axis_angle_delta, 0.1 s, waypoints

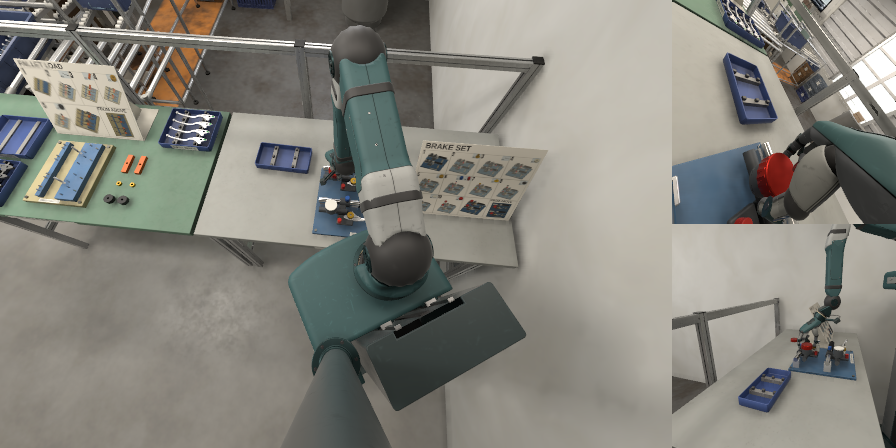R 519 -96 119, 0 -14 -99, 100 -4 0, 40, tips 15 9 124, 15 85 125, 6 43 74. Base. Head -25 68. Camera -8 149 1002, 34 -16 -93, -42 -91 0

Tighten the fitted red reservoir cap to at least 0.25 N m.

position: 0.0 -0.1 0.0; rotation: 0.52 0.02 -0.85 0.9; gripper: 3.3; thumb: 0.0 0.5 0.0; index: 0.0 -0.6 0.0; middle: 0.0 0.1 -0.1
base: 0.0 0.0 0.0
head: 0.2 -0.3
